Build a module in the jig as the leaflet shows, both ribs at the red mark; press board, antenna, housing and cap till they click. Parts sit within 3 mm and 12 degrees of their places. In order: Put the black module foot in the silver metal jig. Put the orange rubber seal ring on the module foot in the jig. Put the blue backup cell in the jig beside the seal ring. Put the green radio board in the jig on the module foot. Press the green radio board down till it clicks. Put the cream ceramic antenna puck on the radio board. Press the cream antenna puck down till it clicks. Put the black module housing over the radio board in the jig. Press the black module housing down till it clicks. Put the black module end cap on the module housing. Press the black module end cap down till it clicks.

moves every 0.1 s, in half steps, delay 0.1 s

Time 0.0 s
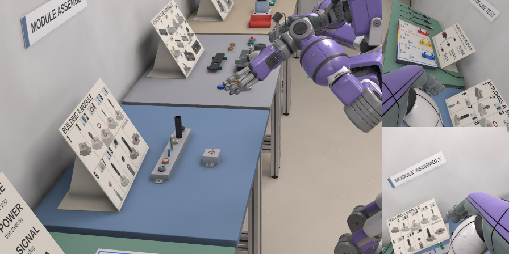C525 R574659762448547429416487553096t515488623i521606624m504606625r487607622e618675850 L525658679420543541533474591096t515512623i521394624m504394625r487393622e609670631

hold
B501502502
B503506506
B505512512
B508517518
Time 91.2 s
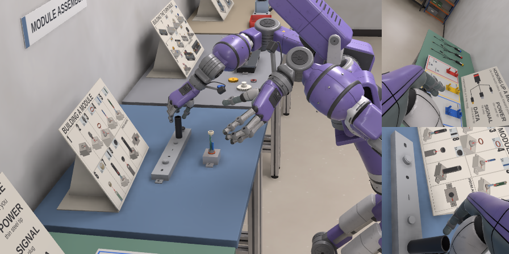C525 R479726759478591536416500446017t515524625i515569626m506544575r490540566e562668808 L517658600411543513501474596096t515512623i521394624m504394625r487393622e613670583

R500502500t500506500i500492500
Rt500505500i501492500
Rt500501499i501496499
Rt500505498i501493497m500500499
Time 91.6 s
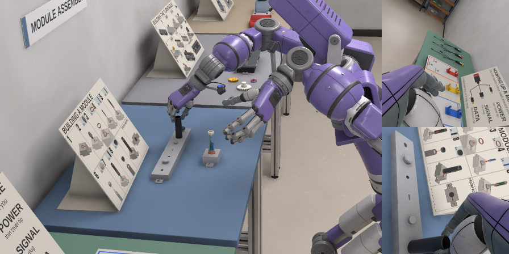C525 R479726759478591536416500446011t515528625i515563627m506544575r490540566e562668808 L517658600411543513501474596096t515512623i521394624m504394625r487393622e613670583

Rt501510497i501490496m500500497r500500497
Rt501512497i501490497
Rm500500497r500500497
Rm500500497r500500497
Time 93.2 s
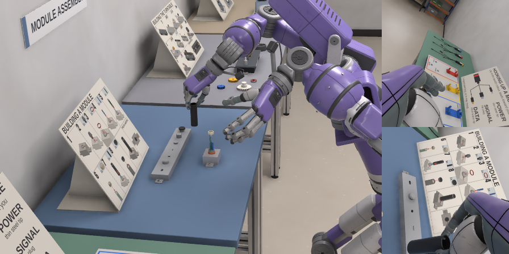C525 R497705737477591536416500446010t515529624i515562625m507544563r490543556e561653800 L517658601411543513501474596096t515512623i521394624m504394625r487393622e613670583

R549480437500498500500
R544488442
R533496455
R522504469
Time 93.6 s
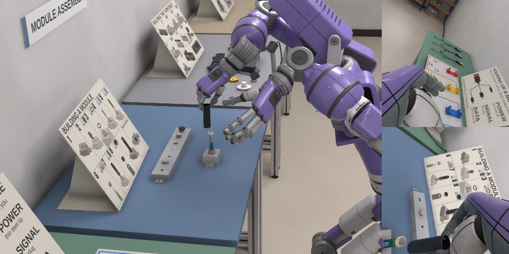C525 R506702724477591536416500446010t515529624i515562625m507544563r490543556e558649793 L517658600411543513501474596096t515512623i521394624m504394625r487393622e613670583

R511508487
R503508497
hold
hold
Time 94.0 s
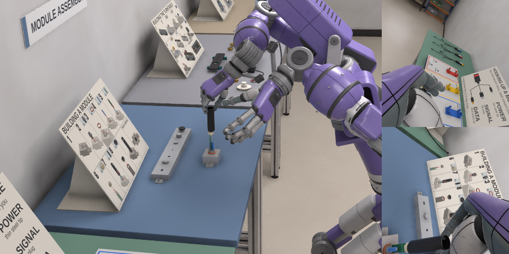C525 R508704722477591535416500446010t515529624i515562625m507544563r490543556e557649791 L517658600411543513501474596096t515512623i521394624m504394625r487393622e613670583

hold
R500502500
R499504502498498499500
R499506502498496499500
R498506501
hold
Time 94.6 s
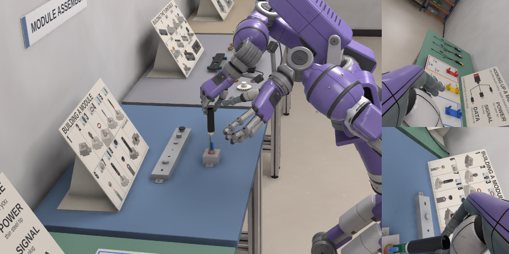C525 R507705723477591534417500444010t515529624i515562625m507544563r490543556e557650793 L517658601411543513501474596096t515512623i521394624m504394625r487393622e613670583

R500504500t502510497m500501500
R500506500
R500506500
R500504500
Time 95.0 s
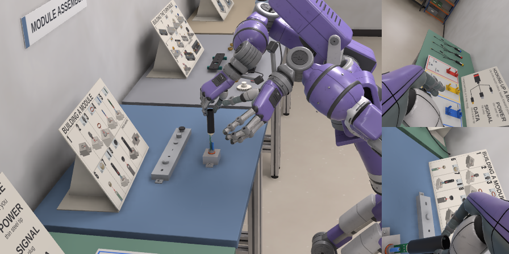C525 R507706723477591534417500444010t516529624i515562626m507545563r490543556e557651793 L517658600411543513501474596096t515512623i521394624m504394625r487393622e613670583

R500504500
R500504500
hold
hold
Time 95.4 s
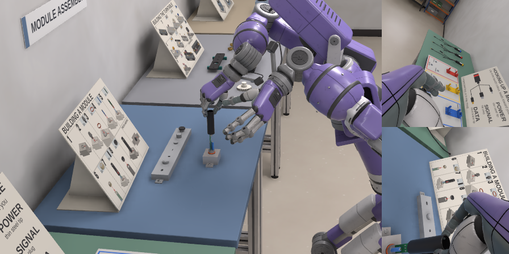C525 R507707723477591534417500444010t516529624i515562626m507545563r490543556e557651793 L517658600411543513501474596096t515512623i521394624m504394625r487393622e613670583

hold
R500512500
R500524500500498500500
R500536500500496500500
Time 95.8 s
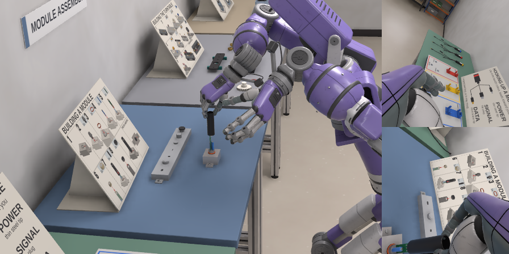C525 R507710722476591534418500443010t516529624i515562626m507545563r490543556e556652793 L517658600411543513501474596096t515512623i521394624m504394625r487393622e613670583

R501544502500496500500
R501546502500496500500e492520502
R500542500e492518502
R500526500498498501500e496512501
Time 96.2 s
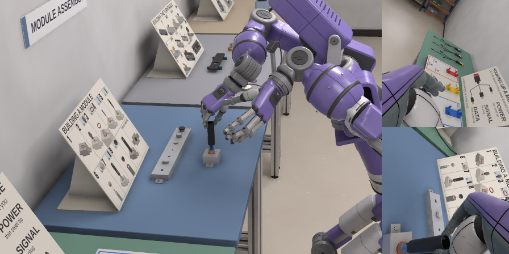C525 R507719723476591533419500441010t516529624i515562626m507545563r490543556e555657793 L517658601411543513501474596096t515512623i521394624m504394625r487393622e613670583

R500514500
R500504500t500510498i502489497
hold
hold
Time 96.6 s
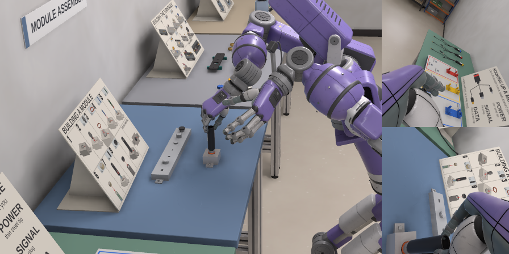C525 R507721723475591533419499441010t516529624i516562626m507545563r490543556e554658793 L517658600411543513501474596096t515512623i521394624m504394625r487393622e613670583

R500502500
R501504502502498499500
R501506502
hold
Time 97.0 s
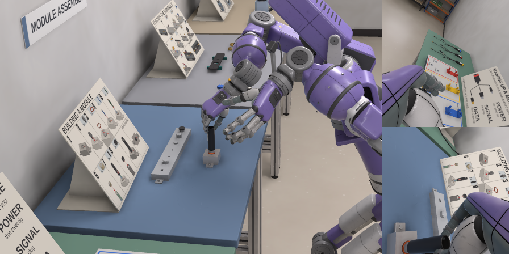C525 R507721723475591533420500440010t516529624i516562626m507545563r490543556e554658793 L517658600411543513501474596096t515512623i521394624m504394625r487393622e613670583

R500504500
R500506500
R500506500
R500500500
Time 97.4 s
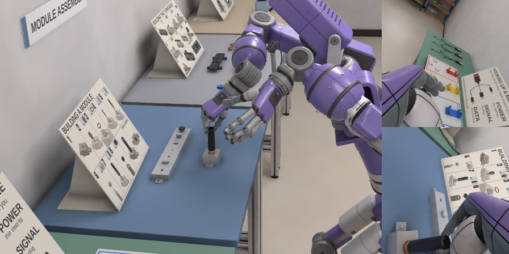C525 R507722723475591533420500440010t515529624i516562626m507545563r490543556e554658793 L517658600411543513501474596096t515512623i521394624m504394625r487393622e613670583

hold
hold
hold
hold
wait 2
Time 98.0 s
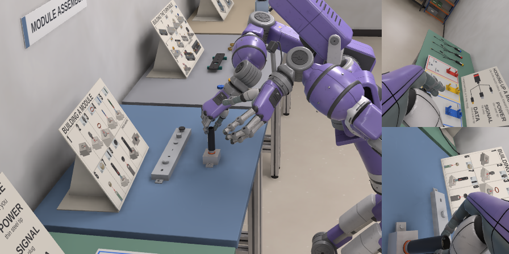C525 R507722723475591533420500440010t515529624i516562626m507545563r490543556e554658793 L517658600411543513501474596096t515512623i521394624m504394625r487393622e613670583

R500500500498500499500
hold
R499500502497500497500
R499500502497500497500
R500500500496500501500
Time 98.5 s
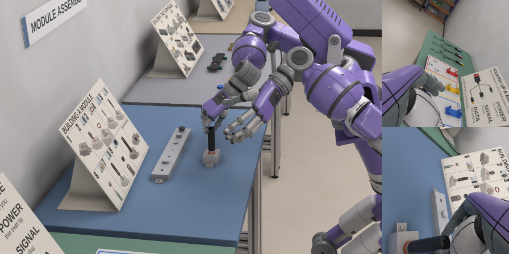C525 R507722723477592531420500440010t515529624i516562626m507545563r490543556e555659795 L517658600411543513501474596096t515512623i521394624m504394625r487393622e613670583

R502502499497500505500
R502504499501500502500
R499506498504500499500
R500500500500500500500
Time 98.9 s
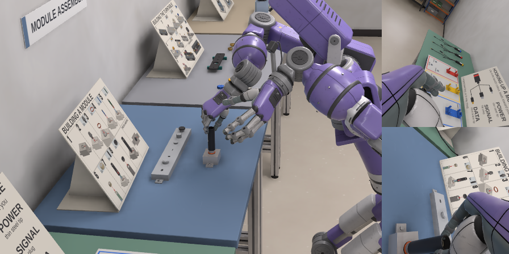C525 R507722723475592531420499440010t515529624i516562626m507545563r490543556e555659794 L517658601411543513501474596096t515512623i521394624m504394625r487393622e613670583

R500500500500500500500
hold
hold
hold
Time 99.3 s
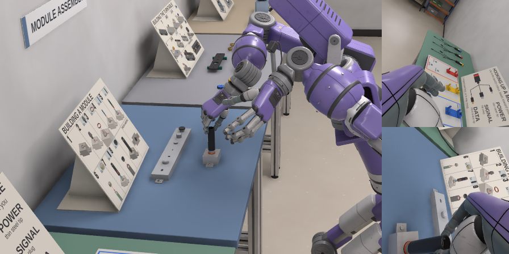C525 R507722723476592531420499440010t515529624i516562626m507545563r490543556e555659794 L517658600411543513501474596096t515512623i521394624m504394625r487393622e613670583

Rt502510498i501490497
hold
R498500501502500499500
R498500501501500498500
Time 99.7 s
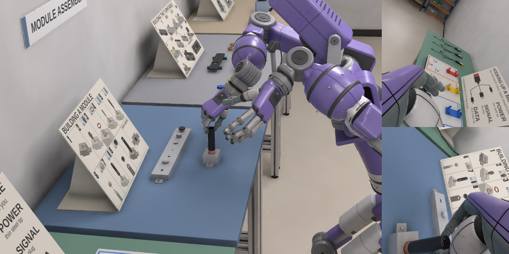C525 R507722723476592532420500440010t516529624i515562625m507545563r490543556e555659794 L517658600411543513501474596096t515512623i521394624m504394625r487393622e613670583

R498500501499500496500
R498500501497500497500
R500500500496500499500
R502500499497500503500
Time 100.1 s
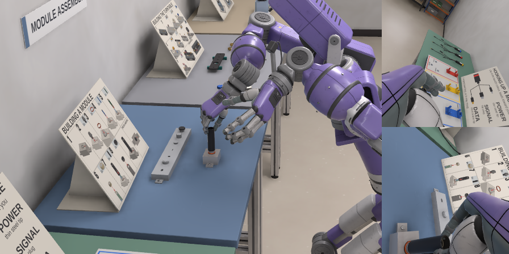C525 R507722723477593530420499440010t516529624i515562625m507545563r490543556e555659795 L517658601411543513501474596096t515512623i521394624m504394625r487393622e613670583

hold
R500504500504500501500
R500506500
R500508500502500501500
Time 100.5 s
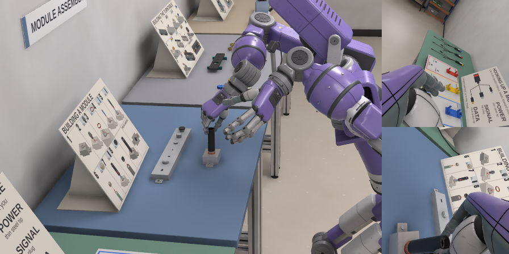C525 R507722723476592531420500440010t516529624i515562625m507545563r490543556e554659794 L517658600411543513501474596096t515512623i521394624m504394625r487393622e613670583

R500508500
hold
hold
hold
Rt500505499i500495499
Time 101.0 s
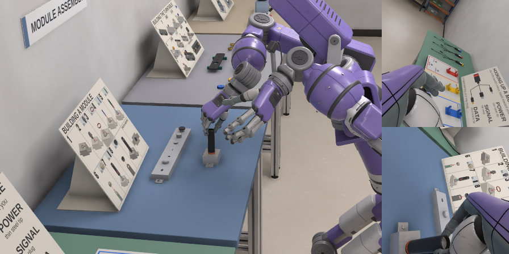C525 R507723723476592532420499440010t516529624i515562626m507545563r490543556e554660794 L517658600411543513501474596096t515512623i521394624m504394625r487393622e613670583

Rt500499500i500501500
hold
Rt500498500i500501500
R500498500t500498500i500502500
R500496500t500497500i500503500
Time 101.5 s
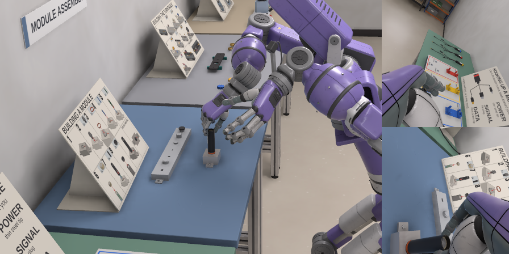C525 R507723723476592532420499440014t516526624i515565626m507545563r490543556e554660794 L517658600411543513501474596096t515512623i521394624m504394625r487393622e613670583

R500488500t500497500i500505500m500500503r500499504
R500480500t500499500m500499506r500498506
R501474498m500498507r500498507
R501474498m499499507r500499505
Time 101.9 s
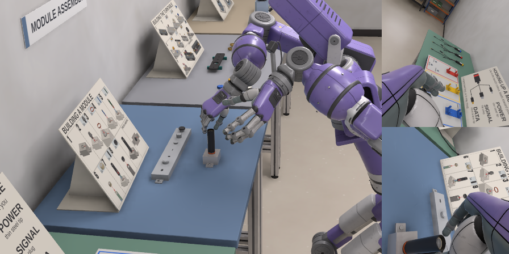C525 R507719723476592532420499440017t516524624i515569626m507544568r490541562e555658794 L517658600411543513501474596096t515512623i521394624m504394625r487393622e613670583

R501486498m499499504r500500504
R500496500m500500502
Rm500500502
hold
Rt500503500i500495500
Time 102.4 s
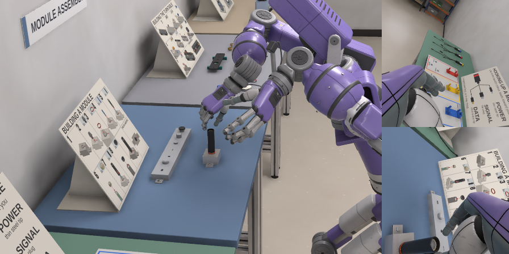C525 R508718722476592532420499440017t516524624i515570626m506543573r490541566e555657794 L517658600411543513501474596096t515512623i521394624m504394625r487393622e613670583

R501498498t499505500i500493500
Rt499505500i500493500
R501500498t499505500i500493500
Rt500504500i501493500
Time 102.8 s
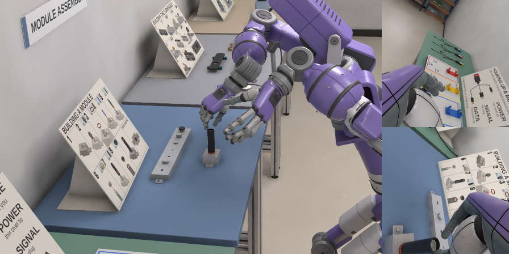C525 R508717722476592532420499440008t515530624i515562626m506543574r490541566e555657794 L517658600411543513501474596096t515512623i521394624m504394625r487393622e613670583

R502504499t500504500i501494500
Rt500505500
R500506500t500505500
R500508500t500502500i500497499
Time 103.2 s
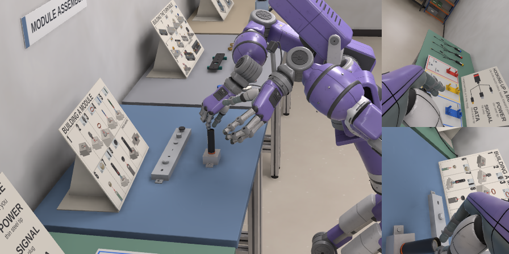C525 R508718722476592532420499440000t515536625i516556626m506543574r490541566e555657794 L517658600411543513501474596096t515512623i521394624m504394625r487393622e613670583

R500516500t500502500i500500499
R500526500
R502532501
R503538503t500502499
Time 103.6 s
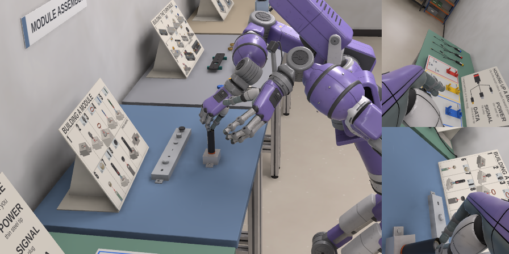C525 R507719721474591531420497440000t515536625i516555624m506543574r490541566e554658794 L517658600411543513501474596096t515512623i521394624m504394625r487393622e613670583

Rt501506498i501497500m500500499r500500499
R504534507t501511496i501493498m500500497r500500497
R504522507
R504506505m500500497r500500497
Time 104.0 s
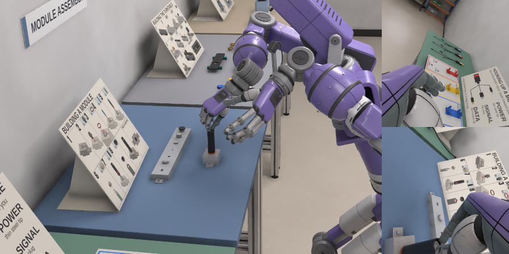C525 R508719721474591531420497440000t515536624i516554624m506543571r490541563e554658794 L517658600411543513501474596096t515512623i521394624m504394625r487393622e613670583

R503494503m500500497r500500497
R501480502m500500497
R500482500m500500497r500501497
Rt500497501i499503501m500500505r500500505
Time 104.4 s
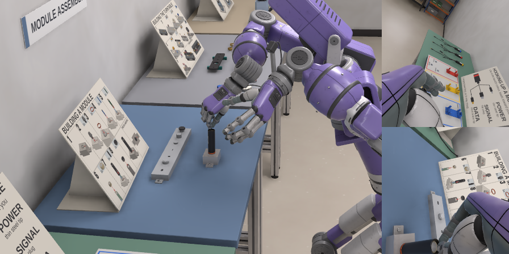C525 R508717722476592532420499440000t515541623i517552624m506544568r490541560e555657794 L517658600411543513501474596096t515512623i521394624m504394625r487393622e613670583

Rt501502500i500499500m500500505r500499504
Rt501506498i501494498m500501500r500500501
Rt501507498m500500497r500500497
R498500507t500492501i499508501m500500502r500500502
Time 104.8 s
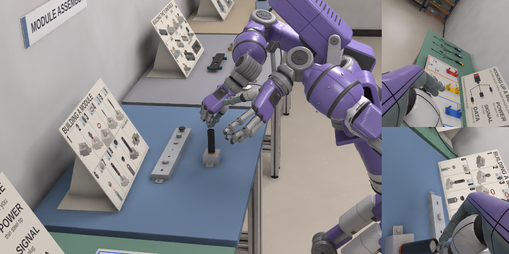C525 R508717722476592532420499440000t515541623i517552624m506544570r490541562e555657794 L517658600411543513501474596096t515512623i521394624m504394625r487393622e613670583

R487500527500502500500t500486501i498514501m500499504
R474502549500506500500t500482501i498519501r500500504
R461508569502508499500t500486501i499514501
R456514581502506499500t500492500m500500501
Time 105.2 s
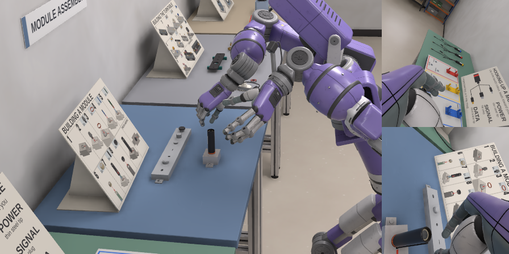C525 R501718734477592533417500444019t515523625i515571626m506543574r490540566e558659800 L517658600411543513501474596096t515512623i521394624m504394625r487393622e613670583

R453520586502506501500i500503500
R455524583501506502500
R457528583500508500500
R458530578502508499500e517520524
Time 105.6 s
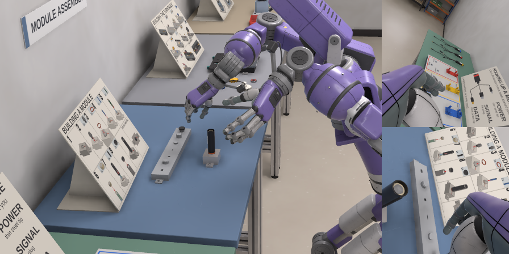C525 R493723750479591535415500447022t515521624i515573625m506543574r490540566e564664809 L517658601411543513501474596096t515512623i521394624m504394625r487393622e613670583

R456534581502508501500e517520522
R460538573502506501500e514520519
R466538564502506501500
R473536551501506502500
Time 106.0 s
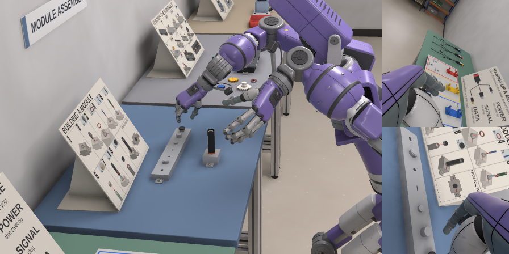C525 R484730767480591537412501452022t515521624i515573625m506543575r490540566e567669812 L517658601411543513501474596096t515512623i521394624m504394625r487393622e613669583

R482530532501506502500
R490520517
R497510505500502500500
hold
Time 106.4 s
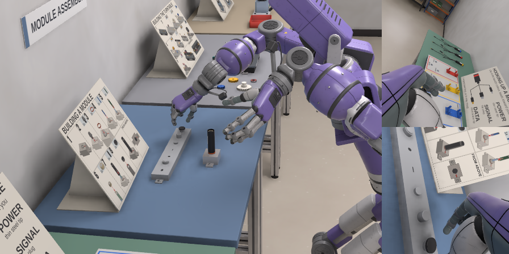C525 R482735772481591538411501455022t515521624i515573625m506543575r490540566e567672813 L517658600411543513501474596096t515512623i521394624m504394625r487393622e613670583

hold
R500510500
R500522500
R500524500
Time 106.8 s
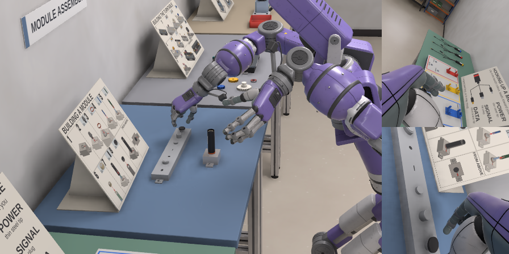C525 R482739772481591538411501455022t515521624i515573625m506543575r490540566e566673813 L517658600411543513501474596096t515512623i521394624m504394625r487393622e613669583

R500516500
R500508500
hold
hold
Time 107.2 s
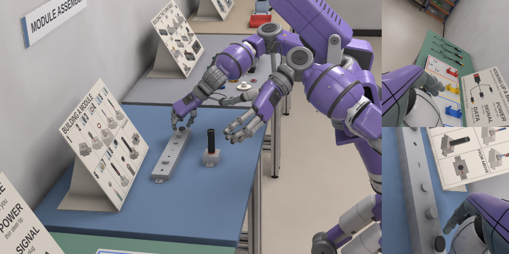C525 R482740772481591538411500455022t515521624i515573625m506543575r490540566e566674813 L517658600411543513501474596096t515512623i521394624m504394625r487393622e613670583

Rt500503500i500497500
R500502500t500505500i500495500
Rt500505500i500495500
R500502500t500504500i500495500
Rt500504500i500495500
Ri500495500
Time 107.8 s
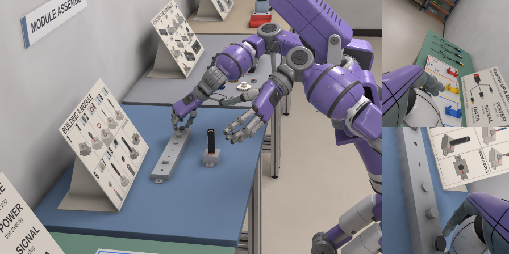C525 R482740772481591538411500455012t515527624i515566626m506543574r490540566e566674813 L517658600411543513501474596096t515512623i521394624m504394625r487393622e613670583

Rt500504500i500495500
Rt500499500i500498500
Rt501504499i501495498m500500498r500500499
Rt501505499i501494498m500500497r500500497
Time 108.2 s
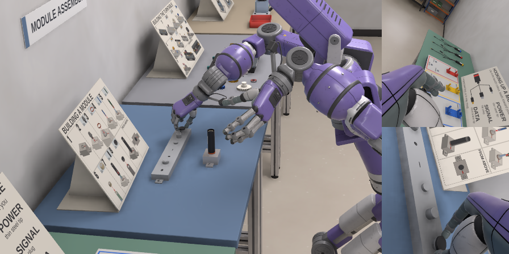C525 R482740772481591538411500455011t515527624i515563626m506543574r490540566e566674813 L517658600411543513501474596096t515512623i521394624m504394625r487393622e613670583

Rt501508498i501494498m500500497
R500492500m500500497r500500497
R501480496m500500497r500500497
R511464478t500506499m500500497
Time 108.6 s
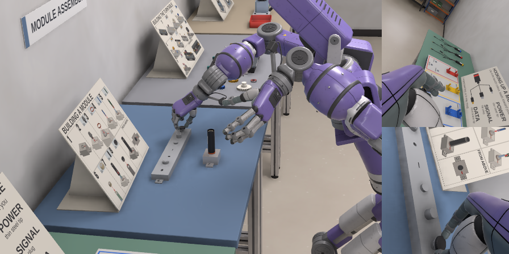C525 R482737771481591538411500455009t515529624i516563625m507543570r490540562e566673813 L517658601411543513501474596096t515512623i521394624m504394625r487393622e613670583

R522452459m500500497r500501497
R531448441
R537454432
R538460427e482466472
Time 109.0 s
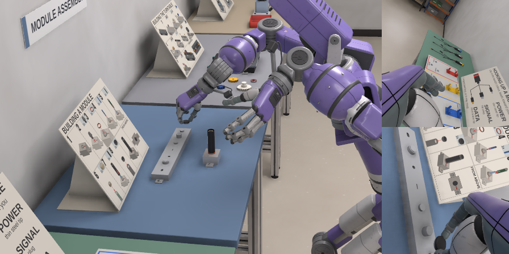C525 R489727757481591538411500455009t515529624i516563625m507543567r490541559e565668810 L517658600411543513501474596096t515512623i521394624m504394625r487393622e613669583

R539464425
R541468424
R541470424
R539474425
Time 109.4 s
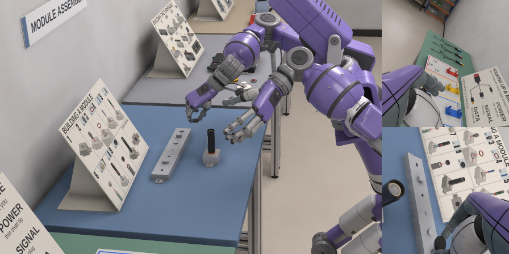C525 R497720743481591538411500455009t515529624i516563625m507543567r490541559e560661803 L517658600411543513501474596096t515512623i521394624m504394625r487393622e613670583

R541478422
R538484427502500499500
R534488435
R526498451
